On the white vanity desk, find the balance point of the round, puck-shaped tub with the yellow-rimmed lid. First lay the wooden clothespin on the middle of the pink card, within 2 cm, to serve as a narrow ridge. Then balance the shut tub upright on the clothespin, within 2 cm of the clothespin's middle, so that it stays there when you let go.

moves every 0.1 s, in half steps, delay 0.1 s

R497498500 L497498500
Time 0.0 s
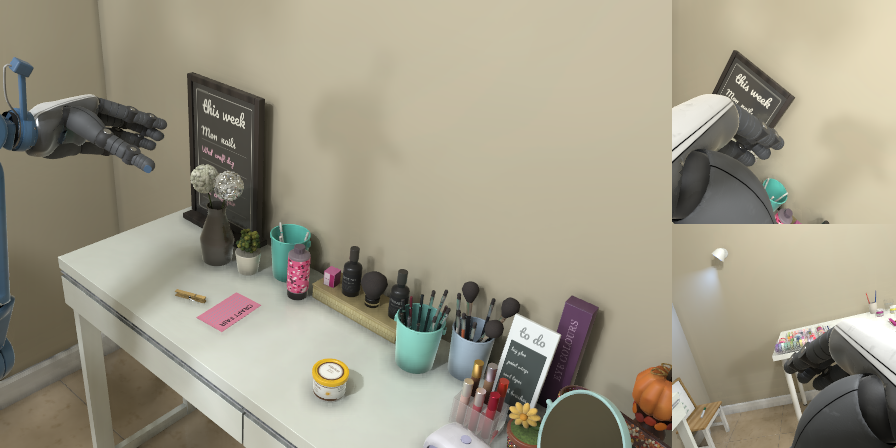C529 R349658358579555527549470418136t521485675i530648677m506649678r482650673l460647646e208692308 L429613510592538511512501401136t521515675i530352677m506351678r482350673l460353646e357701466

Li499500500m500502500
Li497500500m500527498r500515502l500503502
Li494500500m501562479r501559491l502531509
Li493500499m502575446r502583458l509576494
Lm503551441r503566425l510584453
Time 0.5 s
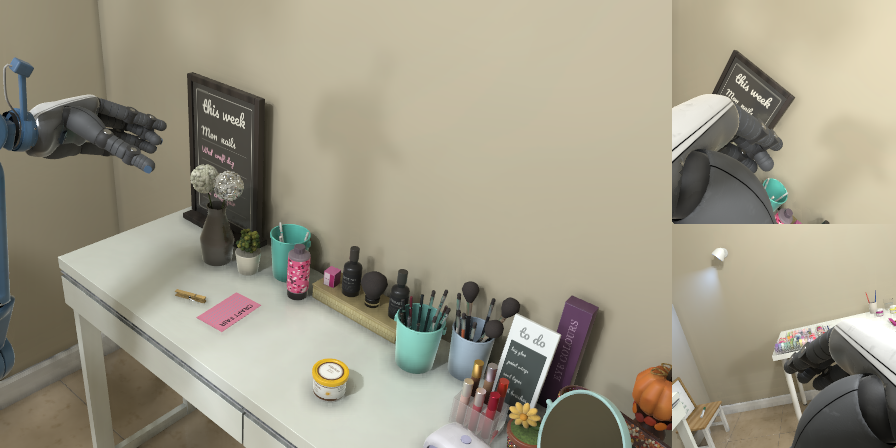C529 R349658358579555527549470418136t521485675i530648677m506649678r482650673l460647646e208692308 L429613510592539511512501401116t521516675i525352677m506404663r483397668l462378654e357701466

Lm502520461r501526440l505547435
Lm501504486r501504475l502510452
Lm500501491r501500497l500499485
Li500499500m500500493r501500495l501500494
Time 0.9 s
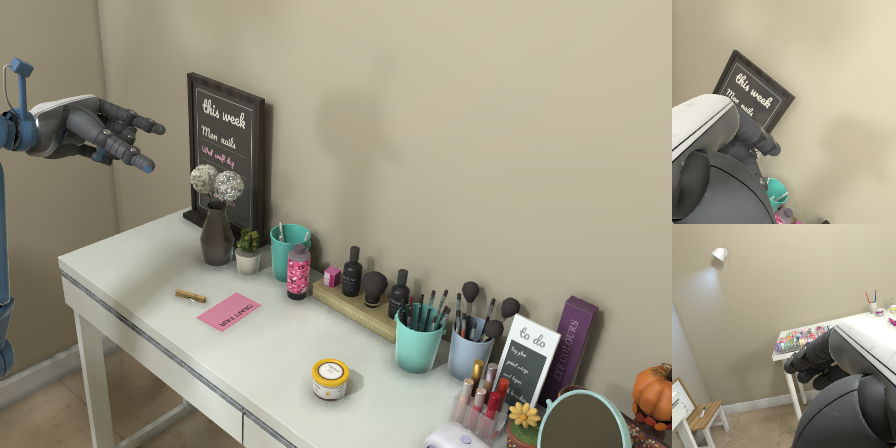C529 R349658358579555527549470418136t521485675i530648677m506649678r482650673l460647646e208692308 L429613510592539511512501401097t521516675i522357678m509438612r485443600l470445588e357701466

L497502516500502503500t500497501i500502500
L498510540501504506500t500493501i500506500e499502507
L498528558501506508500t500490501i500508500e492510506
L499550564501506514500t500490500i500509500r500500499e482518506
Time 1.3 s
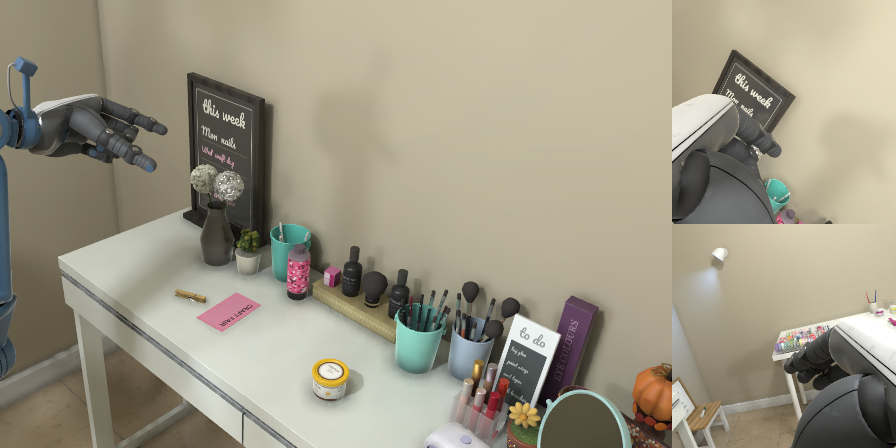C529 R349658358579555527549470418136t521485675i530648677m506649678r482650673l460647646e208692308 L430615516591541509509502400089t522510677i522362678m509438605r486443595l470445585e356701467

L497566563503508518500t500490500i500509500e474524507
L496574559502508520500t500490500i500510500e470528517
L495580553502508523500t499490500i499510500e469532528
L496582549504510524500t499490500i499510500e469532534
